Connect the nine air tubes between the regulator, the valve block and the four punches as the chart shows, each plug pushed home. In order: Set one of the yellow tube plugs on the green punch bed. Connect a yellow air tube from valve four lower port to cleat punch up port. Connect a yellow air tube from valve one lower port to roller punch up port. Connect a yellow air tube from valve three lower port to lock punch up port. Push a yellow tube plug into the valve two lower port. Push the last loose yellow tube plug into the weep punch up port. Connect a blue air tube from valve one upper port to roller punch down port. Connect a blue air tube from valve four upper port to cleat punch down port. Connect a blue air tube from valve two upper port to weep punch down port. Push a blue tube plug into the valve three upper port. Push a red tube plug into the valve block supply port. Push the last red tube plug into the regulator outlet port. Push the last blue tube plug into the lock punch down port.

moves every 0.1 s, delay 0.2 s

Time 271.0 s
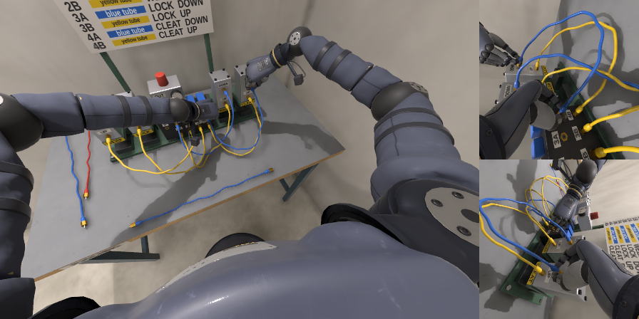C559 R512601396484587546406500466001t515535623i516558624m506545562r490543556l478542551e591564325 L466625375476581554409500458002t515465624i516442625m507455563r490457556l478458551e407546290

L501499499
hold
R499500500 L500500500
L501501501
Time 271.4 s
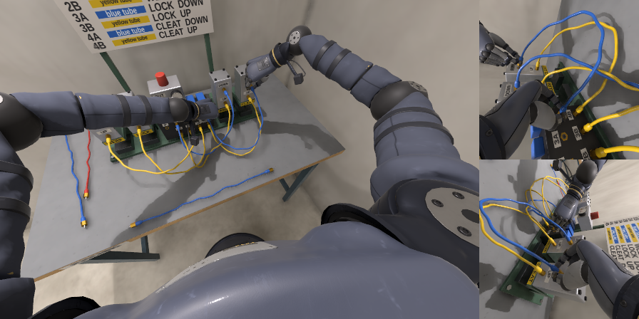C559 R512601396484588545406500466001t515535623i516558624m506545562r490543556l478542551e591564325 L466625375476581554409500459002t515465624i516442625m507455563r490457556l478458551e407546290

R499500501 L501500501
R499501502 L500499501
R499500503 L499499502e499503500
R499500503 L498500502e497506499
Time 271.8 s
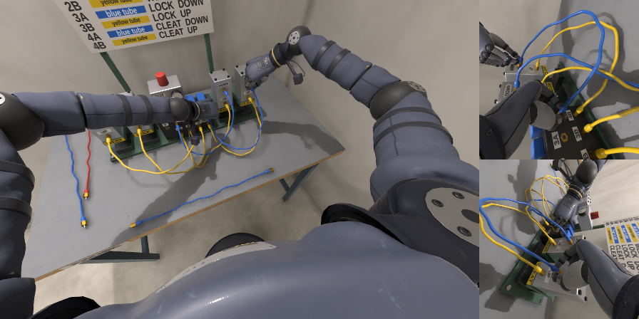C559 R512601396484588546406501466001t515535623i516558624m506545562r490543556l478542551e591564325 L466625375476581554409500459002t515465624i516442625m507455563r490457556l478458551e408546291

R499499503 L498499503t499491497e499504500
R499497503t501514496i501488496 L498499504
R500495504t502517494i502485494 L498499504t499490497i501509497
R500497505t502519493i503482493 L497500503t500488496i502512496
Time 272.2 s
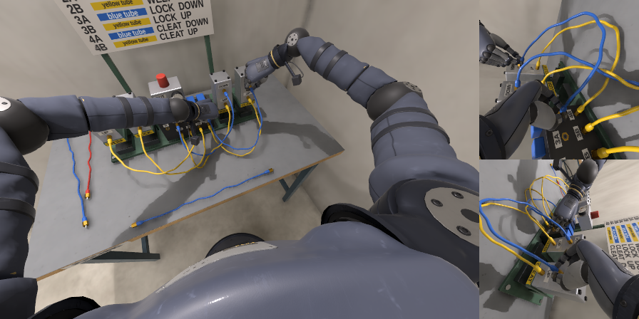C559 R511603397484588545406501466001t516535623i517558624m506545562r490543556l478542551e590565326 L466626377476581554409501459002t516465624i516442625m507455563r490457556l478458551e407549291

R499499506t502521491i504479491 L497500504t500485495i503514495
R499499506t502523490i504477489 L496501504t500483494i503516494
Rt502524489i504476489 Lt500482493i503518493
R500500506 Lt500481493i502519492
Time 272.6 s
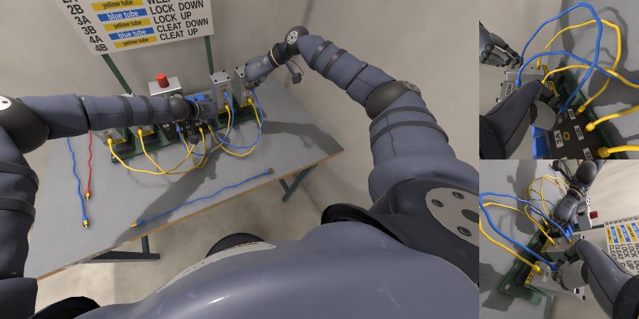C558 R511602398484588545406501465000t516537623i516558624m506545562r490543556l478542551e589564327 L466626377476581554409501459001t516464624i517442625m507455563r490457556l478458551e407548291

hold
hold
hold
hold
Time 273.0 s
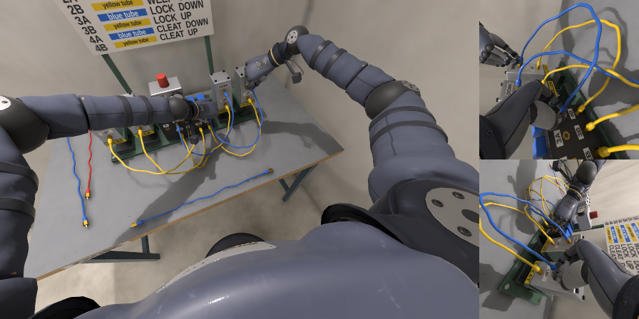C558 R511602398484588545406500465000t516537623i516558625m506545562r490543556l478542551e588564327 L465626377476581554409501459000t516464624i516442625m507455563r490457556l478458551e407548291

Lt500482493i503518493
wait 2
R499500507 L496502505t500483494i503517494
R498500509t502524489i505475488 L495502507e500503500
R497500510i505474488 L495502508e500504500
R497500511 L494503509e500504500
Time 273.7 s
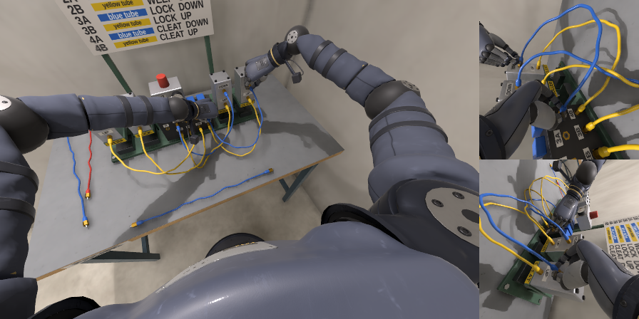C558 R511602398484588545406501465000t516537623i516558625m506545562r490543556l478542551e588564327 L465626377476581554409501459000t515464624i516442625m507455563r490457556l478458551e407548292

Rt501525489 Lt499485495i502516494e500503500
Lt499486495i502515494
L494502508i503514495
Rt501523490i505476489 Lt498486495
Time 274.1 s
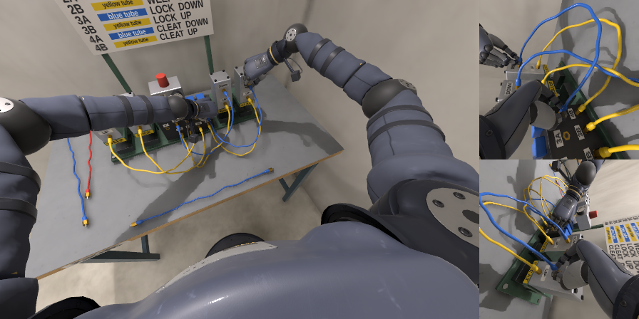C558 R510601400484588545406501465000t516537623i516558625m506545562r490543556l478542551e586564328 L465625379477581554409501459000t516464624i516442626m507455563r490457556l478458551e407549292

hold
Li501515495
R498502509t501522491i505477490 L494502508
R498502510 L493503510
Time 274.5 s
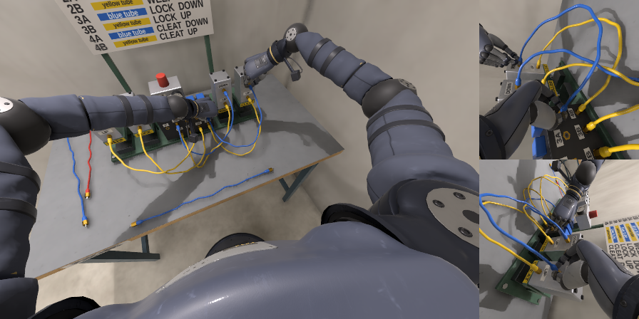C558 R510601400484588545406501465000t516537623i516558625m506545562r490543556l478542551e586564328 L465625379476581554409501459001t517464624i517442626m507455563r490457556l478458551e407549292

R498502512i504477490 L492503511e499505500
R497502513t500522491 L491504511t498487496i502513495e498507499
R497503514t501522491i504478490 Lt498488496i502512495e499505500
Lt498489496i502511496
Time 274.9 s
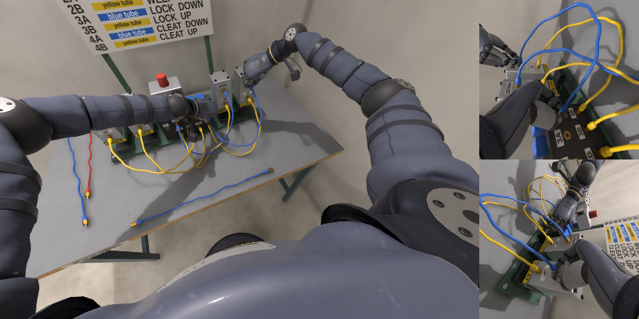C558 R510601400484588545406500465000t516537623i516557625m506545562r490543556l478542551e585564329 L465626380476581554409501459001t516464624i516442626m507455563r490457556l478458551e407550292

Lt498488496i502512496
Lt498484494i502515494
Lt498482494i502517494
L492504511
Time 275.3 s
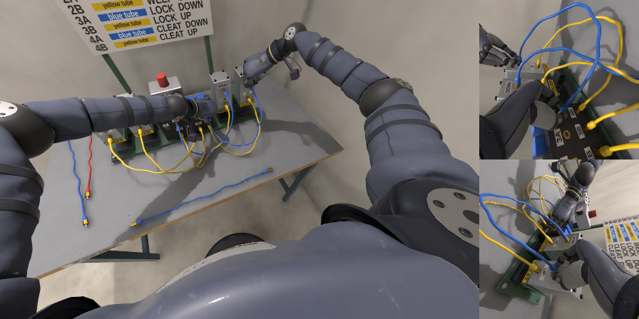C558 R510600401484588545406500465000t518536623i518557625m506545562r490543556l478542551e585564330 L464626380477581554409501459001t516464624i516442625m507455563r490457556l478458551e406551293

L491504512t499482493i503517493
L490504514t498483494i503516494
L488505515t501485495i503515494
Re498500500 L488505515t500486495e500503500
hold
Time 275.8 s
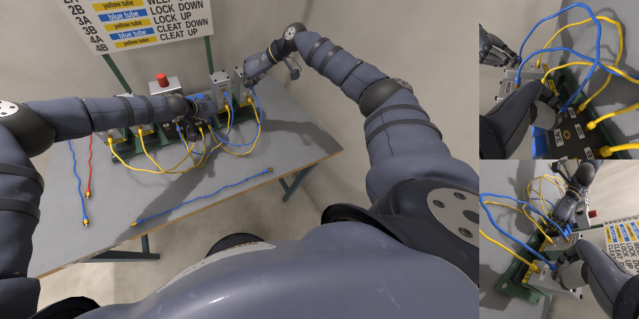C558 R510600401484588545406500465000t518536623i518557625m506545562r490543556l478542551e584564330 L464626381477581554409501460001t516464624i516443625m507455563r490457556l478458551e407551293

L488506514t499485494
Lt499482493i502518493
Lt499479492i502520491
Lt500477491i502523490
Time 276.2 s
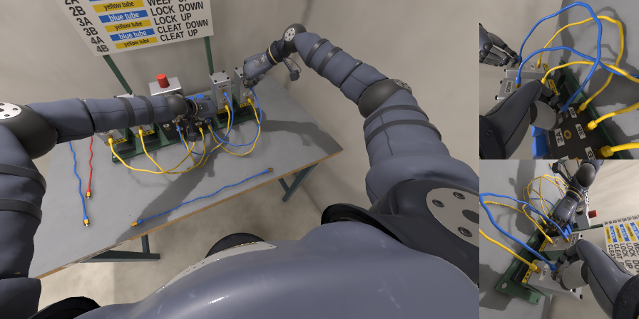C558 R510601401484588545406500465000t517536623i518557625m506545562r490543556l478542551e584564330 L464626381477581554409501460001t518465624i518443625m507455563r490457556l478458551e406552293

R497505513 Lt499476490i501523489
R496506514
R496506516
Lt500480492i504519492
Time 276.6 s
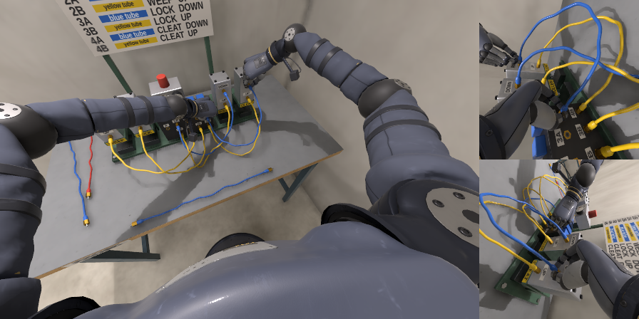C558 R509601402484588545406500465000t518536624i518557625m506545562r490543556l478542551e584564330 L464626381477581554408501460000t518464624i516443625m507455563r490457556l478458551e406552293

Lt499485495i502514495r500501500
Rt501523490i503478489 Lt498489497i499511496m500501502r500501501l500501501
Lt495488496i495512495r500501502l500501502
hold
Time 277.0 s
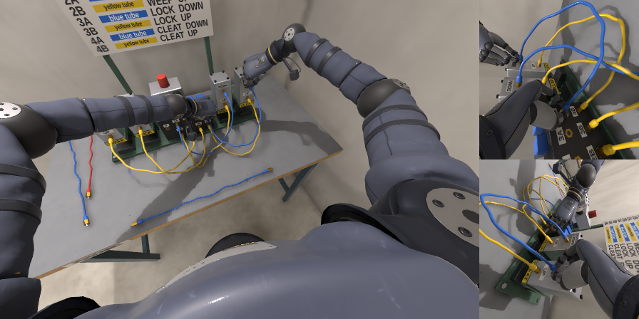C558 R509601402484588545406500465000t518536624i518557624m506545562r490543556l478542551e584564331 L463626382477581554409501459000t520464624i520442625m507455563r490457556l478458551e406552294

Rt501526489i505476489
Rt501528487i505474487
R498505514t502529486 L491505512t498487496i501515495m500500501
R498504511 L493504509t498486496r500500501l501500501
R499504508t501528487 L494503507m500500501
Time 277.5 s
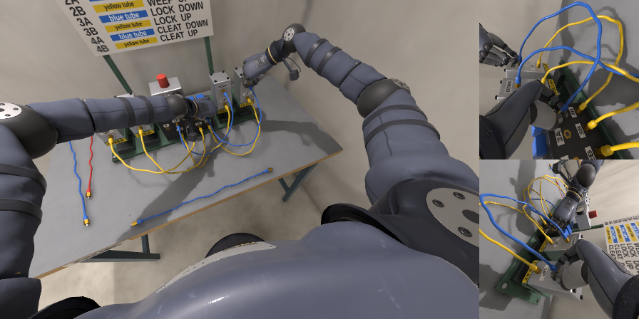C558 R509601402484588545407501464000t517536624i517556624m506545562r490543556l478542551e583564331 L464626381477581554409501460000t518464624i517442625m507456565r490458558l478459553e406552294

R500503505 L496503505t499486495
R500503503 L497502503
R500502501t502526488i504475488 L499501501
R501502499 L500501500t501485495i502516494m500500499r500500499l500500499
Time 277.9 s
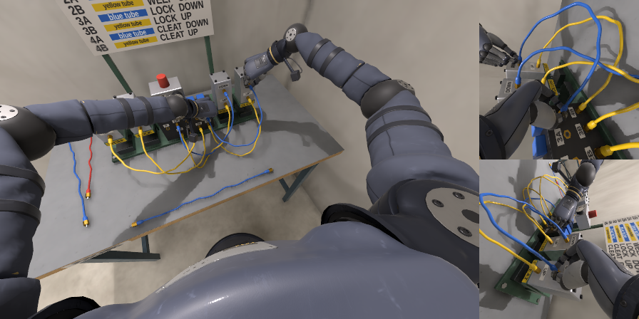C558 R510601400484588545406500465000t517537623i517556624m506545562r490543556l478542551e586564328 L465626379476581554409501459000t517464624i517442625m507456566r490458559l479459554e406553291

R502502498t502525489i504476489 L501501499t501484494i502517493r500500498
R503502496t503524490i504477489 L502501498t502483494m500499498l500500498
R503502495t503520492i504480491 L503500497t502484494m500499498r499499498l500499498
L503500497i503516494
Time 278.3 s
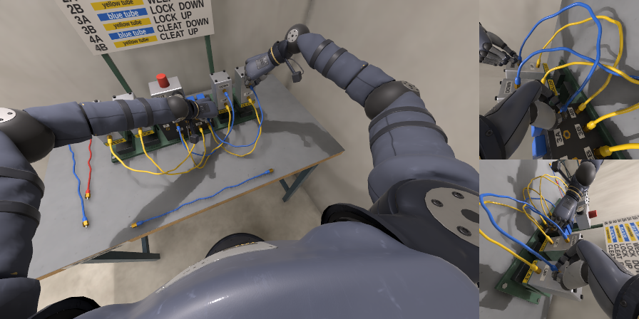C559 R511601398484587546406500466000t515537623i516557624m506545562r490543556l478542551e589564326 L465626378476581554409500459000t516464624i516443625m507456565r490458558l479459553e405554290

R502504499499500500500t503509496i502490495 Lt503485495i503515494m500500499
Rt502503499i501495498m500500502r500500501 Lr500500499
Rt501495502i499505502m500499512r500497510l501497508
R501503499t502500501i500500501m500499510r500497508l501497507 Li502514495m500500499
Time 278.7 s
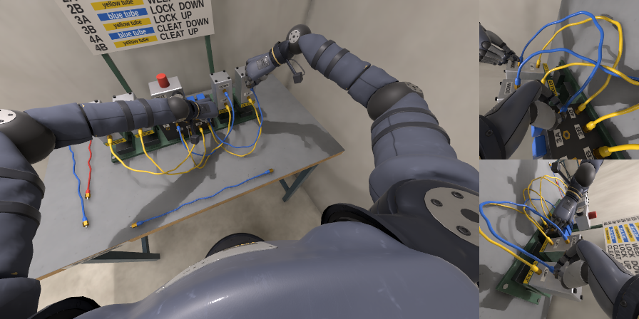C559 R512601397483587546406500466000t514543621i517552623m506545562r490543556l478542551e590564325 L466626378476580554409500458000t515464624i516443625m507455564r490457557l478458551e405554289

Rt501498501i499502500m500499504r500498503l501498503 L502500499t504485495
Ri500500499m500501494r500502496l500502497 L500500502
Rt501497500i500502500r500502496 L499501504
Rt501495500i500503500m500501497r500501497 L497501505t503487496i502512496
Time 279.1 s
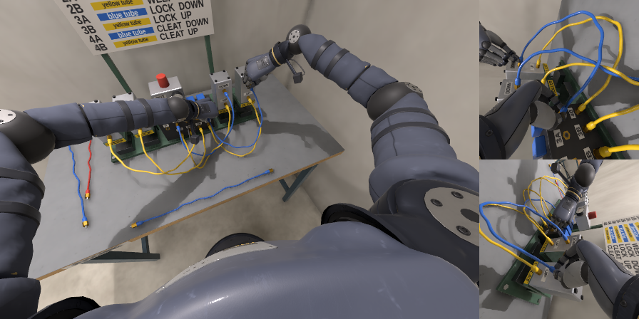C559 R511601397483587545406500466000t514541622i517555624m506544572r490540564l479539558e590564325 L466626378476580554409500458000t515464624i516443625m507455563r490457556l478458551e405554289

R500502502t501494500i500504500m500500499r500500499l500500499 Li501511496
R499502505t500492501i499507501m500500502r500500501l500499501 L499502503t501488496
R498501506t501493501i499509501r500499503 Li501510496
Rt501494501i499508501m500500502r500499505 L499502502t501488496i501509497
